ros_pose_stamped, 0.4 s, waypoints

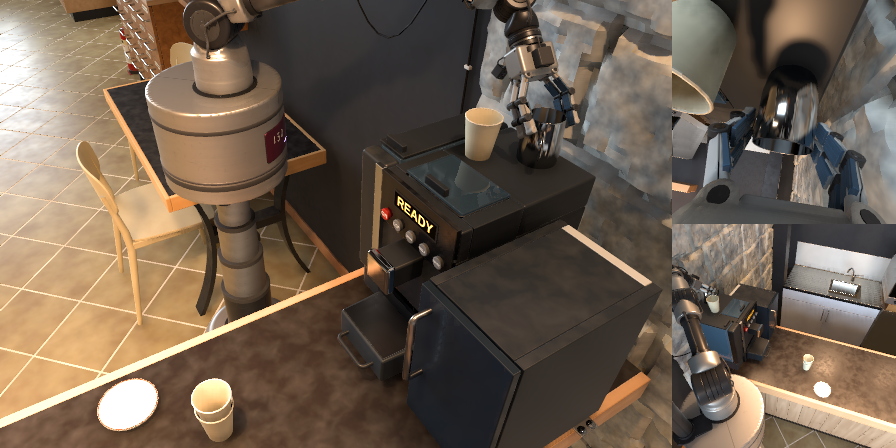R 787 -133 503, 39 -56 -73, 82 57 0, 86. Camera 630 -1165 1027, -20 75 -63, 97 25 -1
pose: {position: {x: 0.7872, y: -0.1326, z: 0.5030}, orientation: {x: 0.431, y: 0.826, z: -0.167, w: 0.324}}
gripper: {position: 0.0861}

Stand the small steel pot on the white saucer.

pose: {position: {x: 0.7870, y: -0.1325, z: 0.5034}, orientation: {x: 0.431, y: 0.826, z: -0.167, w: 0.324}}
gripper: {position: 0.0724}
